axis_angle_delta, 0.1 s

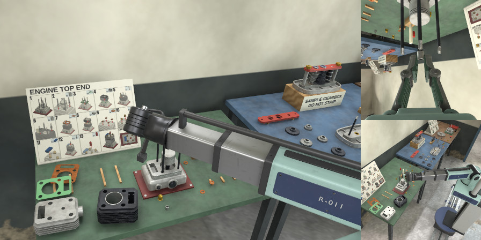R 686 300 248, 55 -54 -64, 70 71 0, 11. Base. Camera -109 606 850, 77 -35 -54, -36 -93 8

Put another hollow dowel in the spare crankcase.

position: 0.0 0.0 -0.3; rotation: 0.70 0.38 0.61 0.1; gripper: 0.6
base: 0.0 0.0 0.0
